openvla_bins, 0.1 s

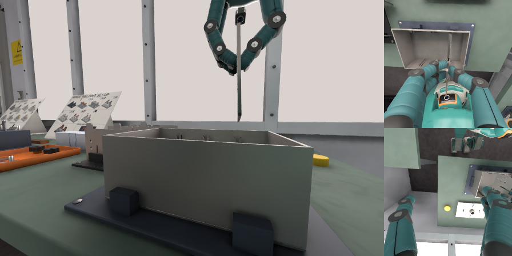R 254 -184 72, 0 100 8, -98 -1 19, 126, tips 0 -75 146, 12 74 147, -12 74 147. L 64 -94 176, -6 100 2, 94 7 -33, 0, tips 0 7 145, 12 -7 146, -12 -7 146. Base. Head 11 4. Camera 117, 0 -100 -8

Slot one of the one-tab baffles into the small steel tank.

128 128 128 128 128 128 255 128 128 128 128 128 128 128 128 128 128 129 128 128 128 128 0 128 128 128 128 128 128 128 128 128 128 128 128 128 128
